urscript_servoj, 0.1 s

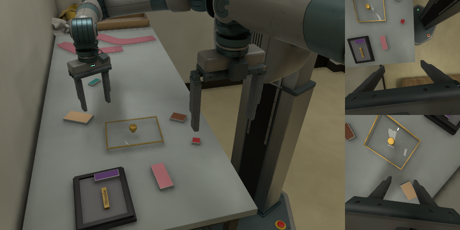R joints 67 58 -72 124 -101 95 -27, 491 -303 895, 0 0 -100, 100 0 0, 78. L joints 109 46 -91 140 -72 88 -16, 386 185 1061, 0 0 -100, -94 34 0, 128. Torso joints 704. Base. Camera 820 553 1465, -50 -64 -58, -79 61 0
servoj([1.1692, 1.0158, -1.2487, 2.1589, -1.7615, 1.6632, -0.4731]) # right
rq_move(100) # right
servoj([1.8983, 0.7958, -1.5854, 2.4503, -1.2581, 1.5384, -0.2706]) # left
rq_move(0) # left
set_torso([0.704])
set_base([0.000, 0.000, 0.0000])

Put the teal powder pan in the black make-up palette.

servoj([1.1447, 1.1317, -1.2356, 2.1878, -1.7493, 1.6261, -0.6047]) # right
set_base([0.000, 0.000, -0.0002])
